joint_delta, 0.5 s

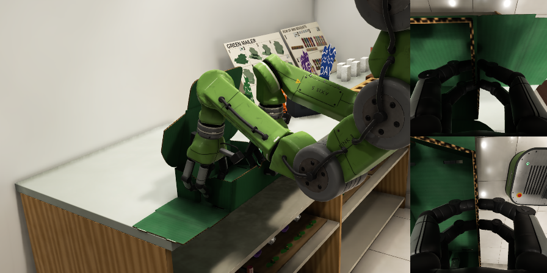R joints -22 -7 43 77 123 142 -37, 474 -49 841, 7 0 -100, -100 -4 -7, 0, tips 18 -9 130, 18 5 130, -18 6 130, -18 -9 130. L joints -11 1 31 83 132 128 55, 546 122 841, 23 0 -97, -2 100 0, 3, tips 18 4 144, 18 -14 138, -18 -7 140, -18 8 140. Torso joints 696. Base. Camera -118 853 1297, 63 -71 -31, -76 -64 -7

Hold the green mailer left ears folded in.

R511543524408466568446500t500512492i500480486m500482488r500519487 L500499501500500501499499t500500500i500500500m500508496r500491496 B500500500
